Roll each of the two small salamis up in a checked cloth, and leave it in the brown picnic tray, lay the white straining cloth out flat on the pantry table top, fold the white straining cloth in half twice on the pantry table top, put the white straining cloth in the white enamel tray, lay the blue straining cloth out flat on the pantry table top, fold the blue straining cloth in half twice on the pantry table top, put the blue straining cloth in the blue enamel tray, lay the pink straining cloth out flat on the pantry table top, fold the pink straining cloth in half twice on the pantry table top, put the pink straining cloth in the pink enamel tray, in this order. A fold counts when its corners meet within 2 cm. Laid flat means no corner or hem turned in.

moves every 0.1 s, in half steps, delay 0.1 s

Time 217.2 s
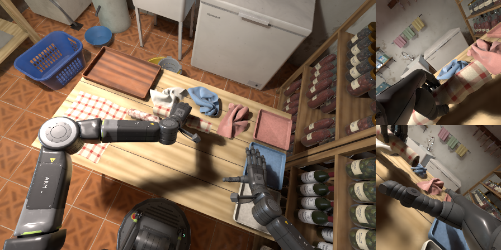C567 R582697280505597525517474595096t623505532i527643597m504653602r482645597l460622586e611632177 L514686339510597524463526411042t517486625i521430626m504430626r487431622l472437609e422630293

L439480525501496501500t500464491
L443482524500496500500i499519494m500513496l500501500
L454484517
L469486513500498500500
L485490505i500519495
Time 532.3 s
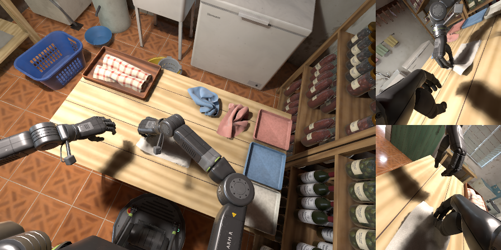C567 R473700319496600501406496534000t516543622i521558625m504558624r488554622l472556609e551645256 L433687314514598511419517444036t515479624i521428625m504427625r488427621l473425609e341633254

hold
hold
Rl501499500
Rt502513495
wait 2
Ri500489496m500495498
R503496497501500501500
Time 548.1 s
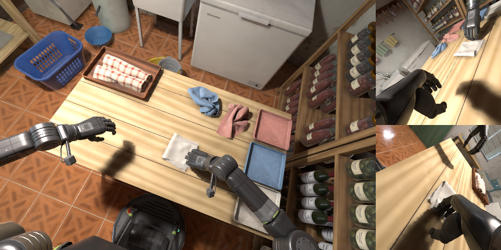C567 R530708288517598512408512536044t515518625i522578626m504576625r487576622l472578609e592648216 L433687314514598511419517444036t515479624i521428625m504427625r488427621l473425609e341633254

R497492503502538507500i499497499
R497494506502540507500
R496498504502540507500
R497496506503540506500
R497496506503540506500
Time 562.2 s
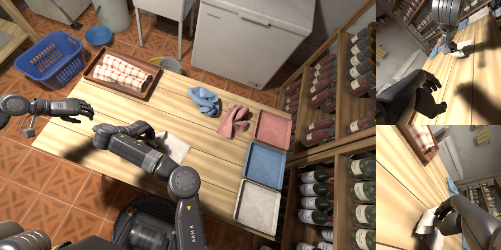C567 R472696315538590480545501589000t515544622i522557626m505552624r487551621l473552609e511647261 L408683329516598506407517468036t515479624i521428625m504427625r488427621l473425609e341633254

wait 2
R504498498t501502499i499497498m499505501r500506501l499506501e496486502
Rt500487502i499508500m499510501r499516501l499513501
Rt500477503i499516500m499521502r500520501l500521500
Rt500476502i500518500m500518501r501514499l500515499
Rt500485501i500511500r501510499l501508499
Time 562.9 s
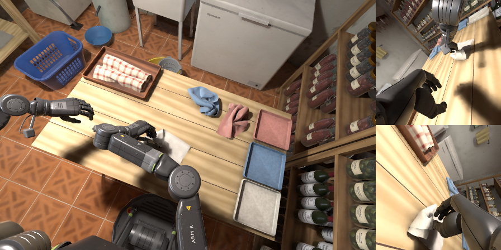C567 R473696316538590480545500589014t515534624i521564625m504562625r487564622l472565610e511645261 L408683329516598506407517468036t515479624i521428625m504427625r488427621l473425609e341633254

Rt500494500l501506499
Rt500499500
hold
hold
R507478495503494506500
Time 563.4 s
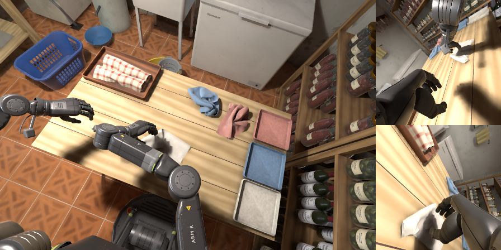C567 R473696316538590480545501589040t515519624i521575625m504574625r488574621l473576609e511645261 L408683329516598506407517468036t515479624i521428625m504427625r488427621l473425609e341633254

R515456492508488512500
R531442487511484518500e584460507
R546442480511482521500e602452502 L503496497
R562454468509484519500e614450491
R573470459508488518500e617466480
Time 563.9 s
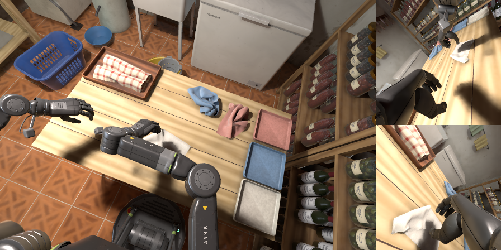C567 R476688314531594488537499593040t515519624i521575625m504574625r488574621l473577609e528638262 L408683330516598506407518468036t515479624i521428625m504427625r488427621l473425609e341633254

R580478452509488517500e619482468
R582482450509488517500e619500457
R583482451509490517500e617504447
R584484453509490517500e614506436
R587484453509490517500e610506425
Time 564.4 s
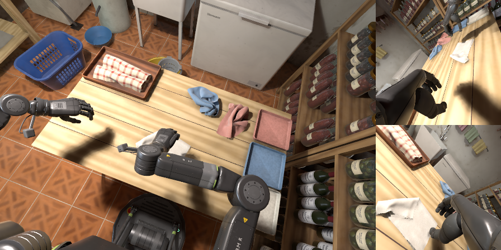C567 R496680303515599501526495597040t515519624i521575625m504574625r488574621l473577609e559634253 L408683329516598506407517468036t515479624i521428625m504427625r488427621l473425609e341633254

R583482454508490515500
R564486463505492513500e576518429
R543492474503494508500e547518449
R521496486
R507498495501498501500
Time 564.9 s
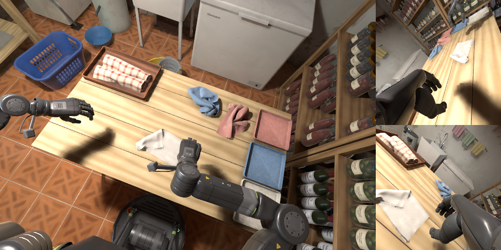C567 R514677293502600508519491598040t515519624i521575625m504574625r488574621l473577609e582638235 L408682329516598506407517468036t515479624i521428625m504427625r488427621l473425609e341633254

hold
hold
R504498498
R510498495 L514498494501502501500t500503500i500497500m500497500r500497500l500497500
R521498489500496500500 L534500490500508503500
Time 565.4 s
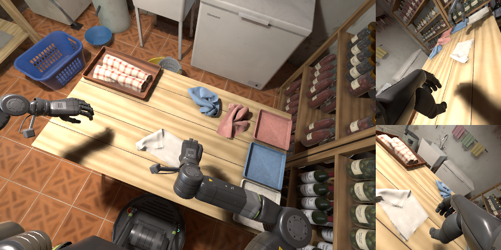C567 R514677293502600509518491598040t515519624i521575625m504574625r488574621l473577609e583638233 L408683329516598506407517468036t515479624i521428625m504427625r488427621l473425609e341633254

R533500482500492500500 L559502484500516503500
R544500476503488500500 L581504477500522506500
R551498474503486500500 L592504474500524506500
R554498474503484500500 L597504475500524506500
R551500474501484501500 L594504475502524504500
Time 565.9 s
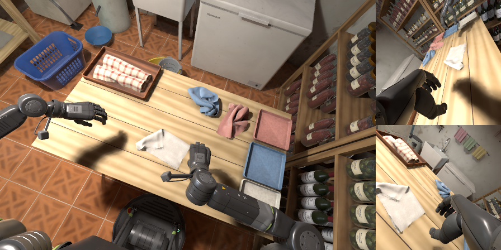C567 R523677289501599510511490599040t515519624i521575625m504574625r488574621l473577609e591638222 L423684325514599504403514481042t515482624i521425625m504424625r488424621l473422609e345632262

R549500474501484501500 L594504472502524504500
R550498475501486501500 L592504474499524504500
R551498474501486499500 L591504475499524504500
R553498472501486499500 L594504475500524506500
R551498471501486501500 L594502475502524504500e566466561
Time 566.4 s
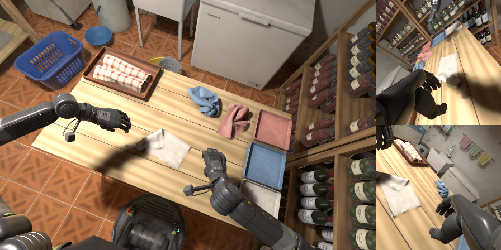C567 R536677283500599512497488599040t515519624i521575625m504574625r488574621l473577609e599638203 L447686319510600501401510503042t515482624i521425625m504424625r488424621l473422609e356632277

R551498471501486501500 L595502474502524504500e576464559
R553498472503486500500 L592502474502524504500e576476554
R551498474503486500500e506486426 L592506471499524504500e580496552
R551498474501486501500 L591506475499524504500e585496546
R547496475501484501500 L591506475500524503500e594498543
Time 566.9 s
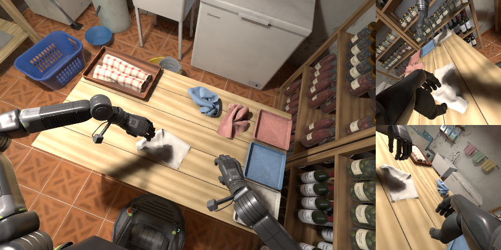C567 R549677276498599513484487598040t515519624i521575625m504574625r488574621l473577609e602636183 L471687312505600500403505524042t515482624i521425625m504424625r488424621l473422609e376627291

R546500474503484500500 L591514475502522504500
R540504477503484500500 L587524474502520504500
R533504482504484501500 L581534477502518504500
R526506483506482503500 L576544477502518504500e590520518
R526508483507482501500 L574548476504516504500
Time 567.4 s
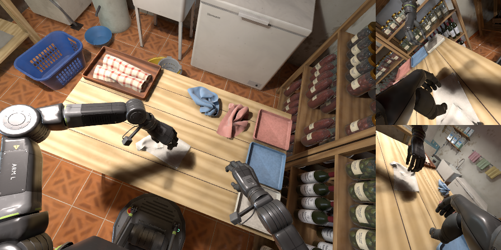C567 R560678270495599515471484594040t515519624i521575625m504574625r488574621l473577609e601634169 L494692306501600499409501542042t515482624i521425625m504424625r488424621l473422609e399629300

R525506485507482501500 L567554478503514503500
R521504486504484501500 L552564480503510503500
R512500490501488501500 L529564486501506501500
R505498494501492501500 L511552494e521528498
R500498497 L500534500e510516498
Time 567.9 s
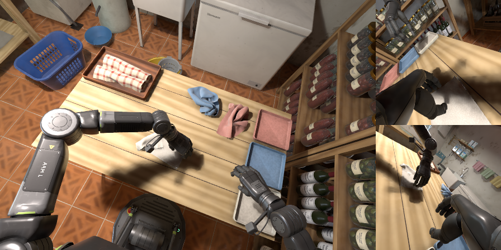C567 R566680267491598519458479589040t515519624i521575625m504574625r488574621l473577609e600634162 L509707301497600501414497552042t515482624i521425625m504424625r488424621l473422609e418637302

R499498499
hold
Lm500499501
Li500498501
hold
hold
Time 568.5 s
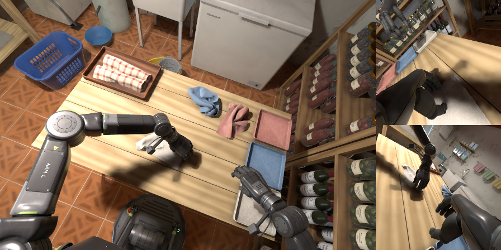C567 R567680267491598519457479588040t515519624i521575625m504574625r488574621l473577609e600634162 L510711301498600501415498552041t515482624i521426625m504426625r488424621l473422609e419639302

R496498502 Lm500498501
hold
R496496502 L496508499i500497501
hold
hold
Lm500498501
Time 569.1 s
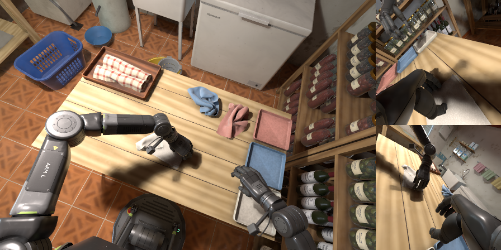C567 R566679267491598519457479588040t515519624i521575625m504574625r488574621l473577609e600634162 L510711301499600501414498552041t515482624i521426626m504425625r488424621l473422609e419639302

Lt500498500i500503500m500502500r500502500l500503500
Lt500495500i500506500m500505500r500504500l500505500
Li500506500m500505500r500504500l500505500
Lt500496500i500506500m500505500r500504500l500505500
L493510502500500500500t500497500i500507499m500505500r500504500l500505500
Lt500497500i500507499m500505500r500504500l500505500
L492508503t500497500i500506500m500505500r500504500l500505500
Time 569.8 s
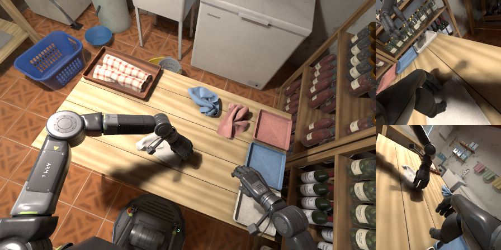C567 R566679267491598519457479588040t515519624i521575625m504574625r488574621l473577609e600634162 L510711301499600501415499552030t515477624i521432626m504432625r488430621l473430609e419639302

Lt500496500m500505500r500504500l500505500
L493508502i500504500m500504500r500504500l500505500
R499500501 Lt500496500i500506500m500505500r500504500l500505500
L493510502t500496500m500505500r500504500l500505500
Lt500496500i500505500m500505500r500504500l500505500
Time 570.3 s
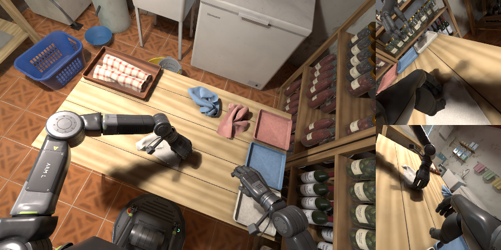C567 R566679267491598519457479588040t515519624i521575625m504574625r488574621l473577609e600634162 L510711301500600501414499552019t515472624i521438625m504438625r488436621l473437609e419639302

L493510502500500500500t500496500i500499500m500505500r500504500l500505500
Lt500496500m500505500r500504500l500505500
Lt500496500m500505500r500504500l500505500
Lt499495500m500505500r500504500l500505500
Lt499495500m500505500r500504500l500505500
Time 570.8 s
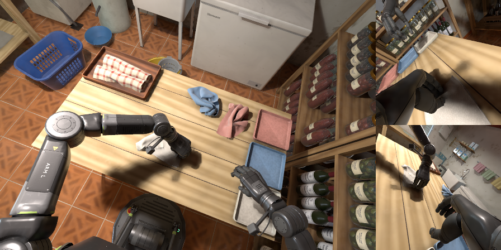C567 R566680267491598519457479588040t515519624i521575625m504574625r488574621l473577609e600634162 L510711301500600500414500552008t516466624i521441625m504446625r488442621l473445609e418640302

Lt500495500m499500500r500504500l500505500
Lt500495500m500499500r500504500l500503500
Lt500494500r500504500
L494502500t500494500r500504500
L494494500t500494500r500505500
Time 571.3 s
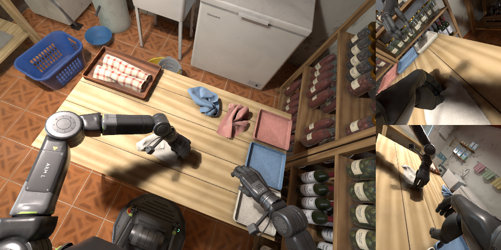C567 R566680267491598519457479588040t515519624i521575625m504574625r488574621l473577609e600634162 L510711301500600501414500552002t515461625i521441625m504447625r488448621l472451609e418640302

L494484500t501491497i500504499m500503499r499500500l500496500
L494474500t502484493i499509497m500506497r500499500l500497500
L493468502t502480490i499512496m500508497
L492466503499500499500
L490468505t502482492
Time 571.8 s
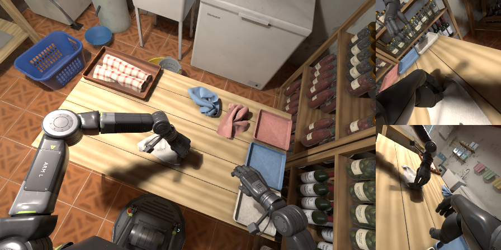C567 R566680267491598519457479588040t515519624i521575625m504574625r488574621l473577609e600634162 L509707302500600501414499552000t516456624i521443625m504447625r488450622l473448609e417637302

L487468505497498497500e483482501
L487470505
L489470506500498497500
L492476503
L493484502499500499500
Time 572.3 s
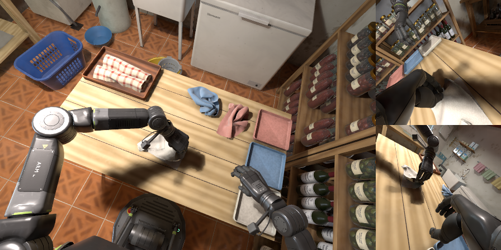C567 R566680267491598519457479588040t515519624i521575625m504574625r488574621l473577609e600634162 L507699303501600499414502551000t516456624i521443625m503448626r488450622l473448609e413634302

L494492500
hold
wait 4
L496498499
L494498500
hold
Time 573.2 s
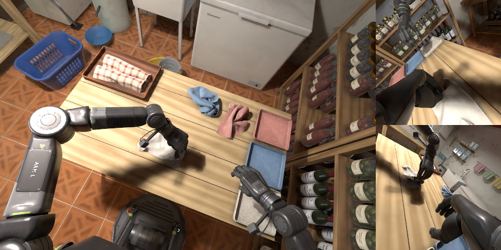C567 R566680267491598519457479588040t515519624i521575625m504574625r488574621l473577609e600634162 L506698303502600499414502551000t516456624i521443625m503448626r488450622l473448609e412633302

hold
hold
L501506496
L505514494
L511524491501500501500
L512528490503502503500
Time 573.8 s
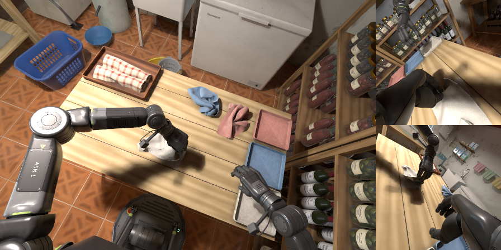C567 R566680267491598519457479588040t515519624i521575625m504574625r488574621l473577609e600634162 L506699303502600499414502551000t516456624i521443625m503448626r488450622l473448609e413634302

L514532488503502503500
L512532492503502503500
L508534494503500503500e523508499
L503534494503500506500
L500526497
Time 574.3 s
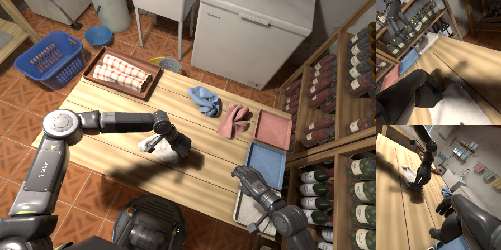C567 R566680267491598519457479588040t515519624i521575625m504574625r488574621l473577609e600634162 L510708301499600501414499552000t516456624i521443625m503448626r488450622l473448609e418637302

L499518499503500503500
hold
L496506499
hold
hold
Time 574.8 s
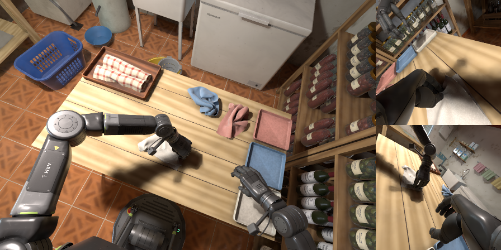C567 R566680267491598519457479588040t515519624i521575625m504574625r488574621l473577609e600634162 L510711301497600503414496552000t516456624i521443625m503449625r488450622l473448609e420638302

Lt501485494i500506498m501502498r499498500l499498500
Lt500502499i500496500m501491500r499487501l499491501
Lt499521501i500484501m501484500r500477501l498481501
Lt499528501i500480501m500480501l500478500
Lt499526501i500479501m500481501r501484499l500485500
Lt500517499i500481500m500480500l501490499
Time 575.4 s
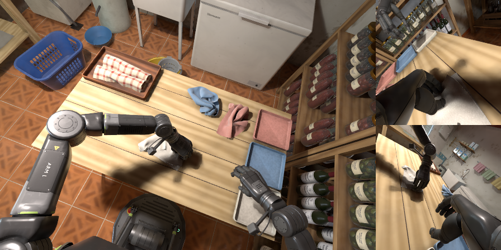C567 R566680267491598519457479588040t515519624i521575625m504574625r488574621l473577609e600634162 L510711301497600502414496551028t515476625i521432624m504433624r487429623l471428610e420638302

Lt500508499i500484500m500483500l501494499
Li500488500m500487500
Lt500499501i500492501
Lt500492500i500500501m500498501r500502500l500502500
Lt501485499i500507501m500504501
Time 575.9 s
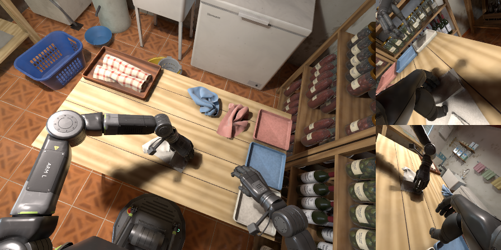C567 R566680267491598519457479588040t515519624i521575625m504574625r488574621l473577609e600634162 L510711301497600502414497551055t515486624i521417625m504415624r488423621l472420609e420638302

Lt501480497i500512500m500507501
Lt500504501i500505501m500503501r500498500l500499500
Lt500504501i500501500r500499500l500499500
Lt500499500i500503500m500502500r500503500l500503500
Lt500506500i500499500r500499500l500499500
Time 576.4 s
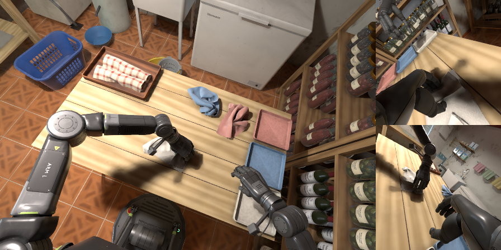C567 R566680267491598519457479588040t515519624i521575625m504574625r488574621l473577609e600634162 L511711301498600502414497552041t515478624i521423625m504420625r488423622l472421609e420638302

Lm500503500
hold
Lt500504500i501500500
Lm500502501
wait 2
L492502500i500500501
L490496502499500501500
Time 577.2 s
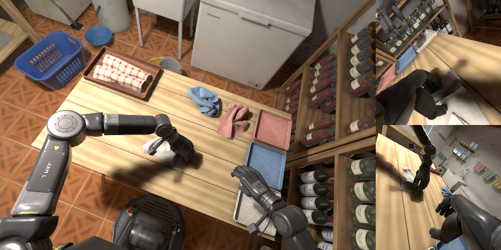C567 R566680267491598519457479588040t515519624i521575625m504574625r488574621l473577609e600634162 L511711301498600502414497552045t515483624i521423625m504423625r488422621l472420609e420638302

L490490502
L492486503499500499500
L494486500m500499500
hold
hold
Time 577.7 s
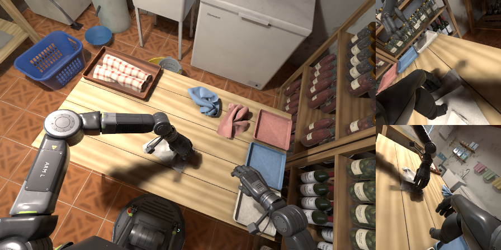C567 R566680267491598519457479588040t515519624i521575625m504574625r488574621l473577609e600634162 L509709301498600501414498552045t515483624i521423626m504424626r488422621l472420609e418638302

Li500500499
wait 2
L501498499t500505500i500495500m500495499r500495500l500495500
L504498496499502499500
L507500493
L508500494500502497500t500502500
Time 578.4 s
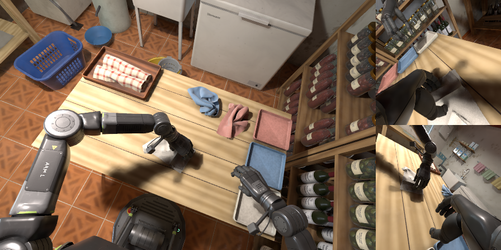C567 R566680267491598519457479588040t515519624i521575625m504574625r488574621l473577609e600634162 L510709301498600501415498552052t515487624i521419625m504419625r488419622l472416609e419638302

L507504495500502497500
L504508496
L498512496
L497512497
L497510500
